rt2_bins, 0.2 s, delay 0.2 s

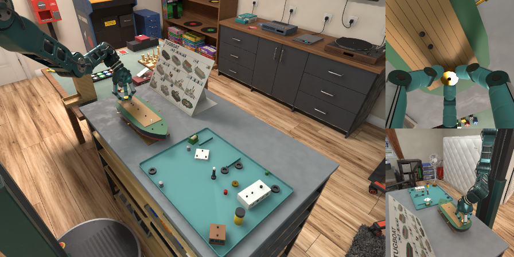R 498 256 935, 0 0 -100, -47 88 0, 18, tips 0 -18 152, 15 9 151, -14 8 151. Base. Camera 36 -767 1586, 52 58 -63, 74 -67 0

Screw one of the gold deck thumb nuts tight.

0 128 128 128 128 128 134 225 128 120 131 135 133 132 120 133 132 128 128 128
